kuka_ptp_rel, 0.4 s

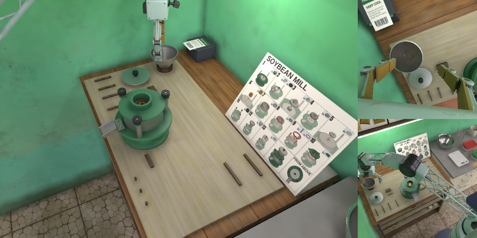R joints -34 62 57 0 63 62, 875 569 147, -2 -2 -100, -47 -88 3, 150. Torso joints 230. Base. Camera 463 -462 835, 31 62 -72, 90 -44 0

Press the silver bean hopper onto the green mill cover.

PTP_REL {A1 -0.35, A2 4.62, A3 -9.79, A4 -0.01, A5 5.16, A6 0.36}
